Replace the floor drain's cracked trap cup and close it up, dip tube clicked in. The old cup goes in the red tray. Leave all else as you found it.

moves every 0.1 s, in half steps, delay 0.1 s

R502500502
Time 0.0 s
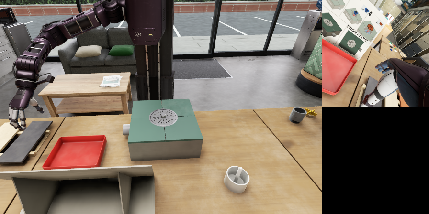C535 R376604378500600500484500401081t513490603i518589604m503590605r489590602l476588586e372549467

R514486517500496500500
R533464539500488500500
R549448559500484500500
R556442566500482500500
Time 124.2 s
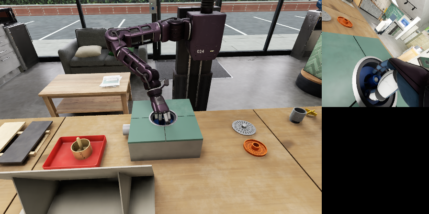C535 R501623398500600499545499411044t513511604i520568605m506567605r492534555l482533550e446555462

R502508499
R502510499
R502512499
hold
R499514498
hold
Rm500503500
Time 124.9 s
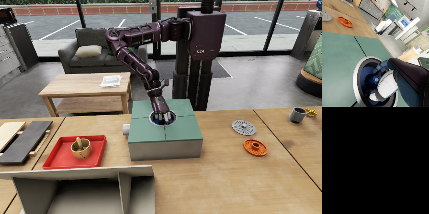C535 R501624398500600499545499411044t512511604i520568605m505567605r492534555l482533550e446555461

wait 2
Rm500504501
R501516497
Rt501500501
R501518497
R501520497
hold
R502522499
hold
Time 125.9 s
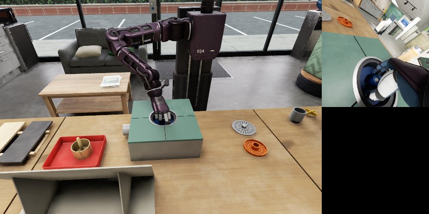C535 R501623398500600499545499411044t512511605i520568605m505567605r492534555l482533550e446555461

Rm500505500
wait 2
R499518498m500505500
R499514498
R499510498t502500500m500505501
R501506497m500505501
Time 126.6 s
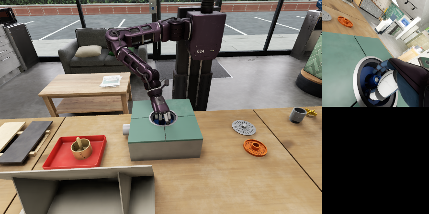C535 R501624398500600500545500411044t512512605i520568605m505568605r492534555l482533550e446555461

R501502497
R501498497
R502496499
R504494499t499500500
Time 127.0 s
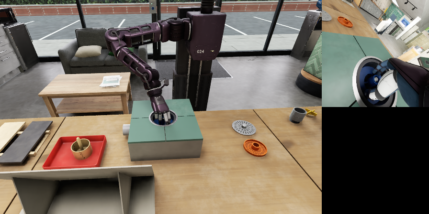C535 R501623398500600500545500411044t514511605i520568605m506569606r492534555l482533550e445555462

hold
hold
R502502499m500502500
Rt500505500i500495500m500495500
R502500499m500494499
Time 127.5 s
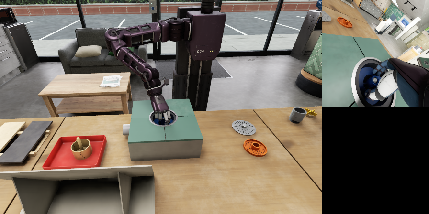C535 R501622398500600500545499411043t513512605i520567605m505569606r492534555l482533550e445555462

Ri500495500
Rt500504500i500495500m500494500
Rt500504500i500495500m500495500
Rt500501500i500499500m500499500
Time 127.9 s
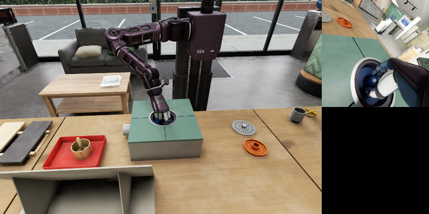C535 R501622398500600500545500411030t513518605i520560605m505561606r492534555l482533550e445554462

Rt500509498i500496499m500496498r500500499l500500499
Rt500501500i500499500m500499500r499500500l500500501
Rt500507498i500496499m500496499l500500499
Rt499497501i500501501m500500501r500500501l500500501
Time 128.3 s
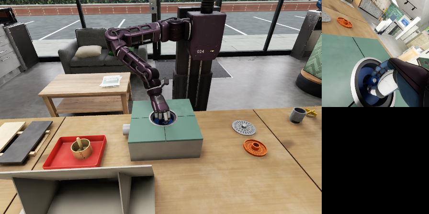C535 R501622398500600500545500411025t513521604i520558606m505558605r492534555l482533550e445554462

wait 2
Rt500499500
Rt500506500i500493500m500495500
hold
Rt500506500i500493500m500495500
Rm500495500
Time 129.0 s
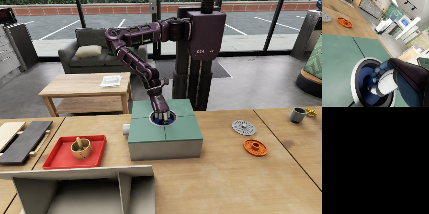C535 R501622398500600500545500411017t512524605i520554606m505555606r492534556l482533550e445554462

Rt500504499i500496499m500498499r500500499l500500499
Rm500499499r500500498l501500498
hold
Ri499497499r500500498
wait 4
R500500500
hold
R503498501
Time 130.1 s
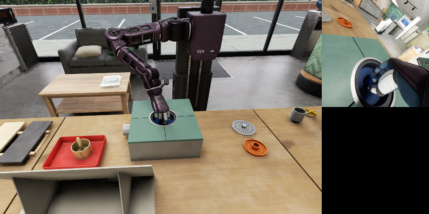C535 R501622398500600500545500411017t513524605i520553606m505554605r492534553l483533548e445554462

hold
R503498501
hold
hold
R501498502
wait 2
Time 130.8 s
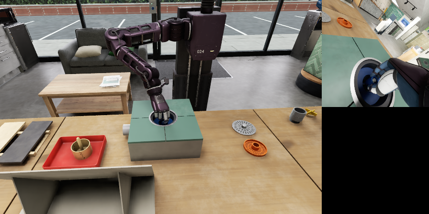C535 R501621398500600500545500411017t513524605i520554606m505554605r492534553l483533548e445554462

hold
R503500503t500502500i500498500m500499500
Rt500499500i500499500m500499500
Rt500498500i500502500m500502500
R503500501t500496500i500504500m500504500
Rt500491500i500512499m500511500r500500501
Ri499509499m500509500l500500501
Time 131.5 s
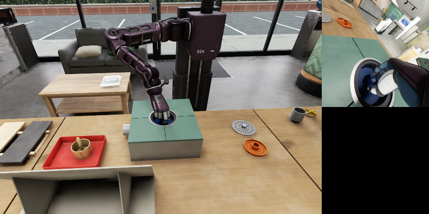C535 R501621398500600500545500411023t512522605i520557606m505557606r492534553l483533548e445554462

Ri499505499m500504499r500500502
Rl500500501
Ri500499500m500499500l500500501
Rt500500499
R503494501t500499499i500501500m500501500
